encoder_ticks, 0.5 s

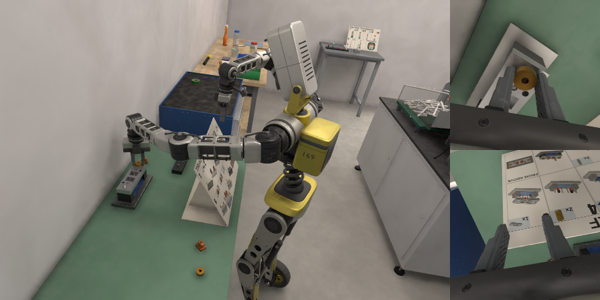R joints 120 15 -98 99 -61 86 -124, 365 4 302, 0 0 -100, -42 91 0, 44. L joints 80 31 -82 44 -98 86 -32, 595 314 103, 0 0 -100, -71 -71 0, 27. Torso joints 484. Base. Camera -248 1038 910, 41 -73 -55, -83 -54 9
3417,2213,930,3174,1354,3022,639,44,2960,2400,1115,2550,933,3029,1681,27,484,0,0,2048

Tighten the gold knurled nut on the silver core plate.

3417,2214,930,3175,1354,3022,639,44,2962,2401,1109,2554,937,3027,1456,0,484,0,0,2048
